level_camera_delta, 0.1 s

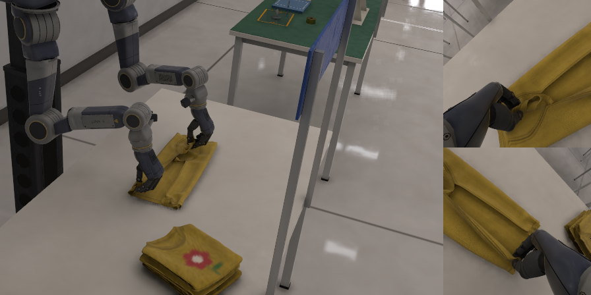R -136 1015 1487, -40 91 12, 87 42 -27, 0, tips 12 42 123, 18 53 126, 4 53 126, -13 48 122, -28 50 109. L 4 1005 1748, -41 90 12, -86 -43 27, 0, tips 15 -43 122, 21 -57 126, 4 -54 125, -12 -50 122, -28 -52 110. Base. Camera 1051, 5 50 86, 99 -11 0

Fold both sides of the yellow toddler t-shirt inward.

R500500500500500500526t503480501i503518500m500517499r499528501l500526501 L500500500500500500528t500522502i500484500m500481501r499476502l499477501 B500500500
